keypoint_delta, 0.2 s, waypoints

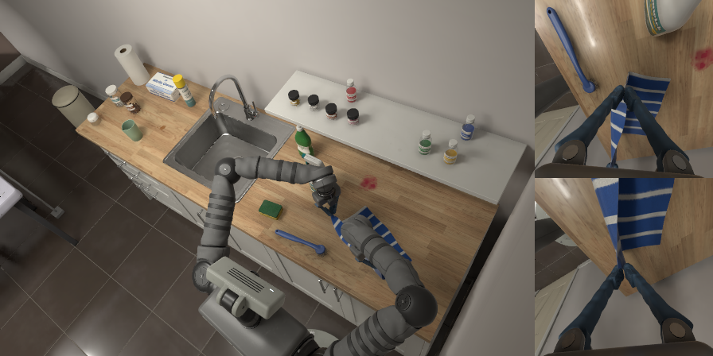R 49 1459 560, 20 98 -8, 82 -12 56, 1. L -92 1461 789, 0 100 1, 87 0 50, 1. Camera 2527, -19 81 55, 97 23 0

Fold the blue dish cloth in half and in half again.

R500500500503500502496501497 L500500500504500502496500498
